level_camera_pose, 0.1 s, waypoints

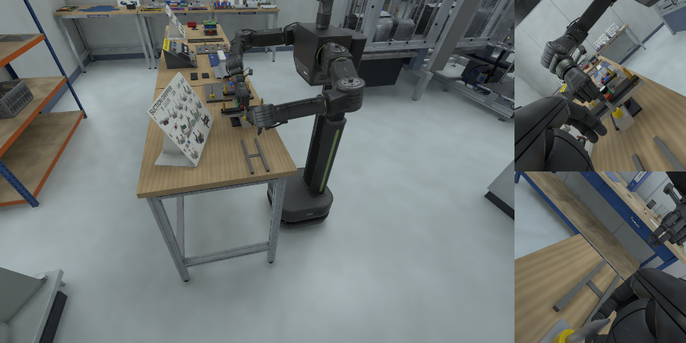R -46 561 1083, 2 100 -1, 37 -1 -93, 2, tips 10 29 104, 13 50 105, 6 37 53, -9 36 47, -18 35 43. L 11 525 848, -8 94 33, 23 34 -91, 52, tips 13 -7 105, 20 -71 106, 6 -72 105, -9 -34 55, -18 -33 50. Base. Camera 1595, 1 67 74, 100 -2 0
R488640521502600499537499407002t500500500i500500500m500500500r500500500l500500500 L503631462492594533523534409052t500500500i500500500m500500500r500500500l500500500 B500500500

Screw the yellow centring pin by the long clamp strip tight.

R488640521502600500544499410001t501503499i500498500m500500501
